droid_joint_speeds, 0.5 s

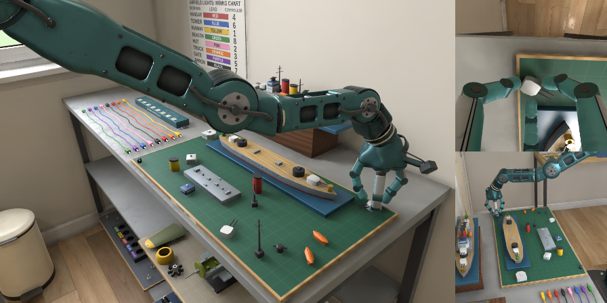R joints 17 50 37 -8 -48 -167, 663 -195 35, 0 0 -100, -89 45 0, 36, tips 0 -25 153, 23 13 152, -23 13 152. Torso joints 691. Base. Camera 57 -527 491, 49 74 -46, 82 -57 -5

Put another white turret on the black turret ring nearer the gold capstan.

[0.00, 0.02, -0.09, -0.01, 0.07, 0.02, 0.94, 0.000, 0.013, 0.000, -0.009, -0.005, 0.000, 0.009, -0.005, 0.000, 0.000, 0.000, 0.000, 0.000]
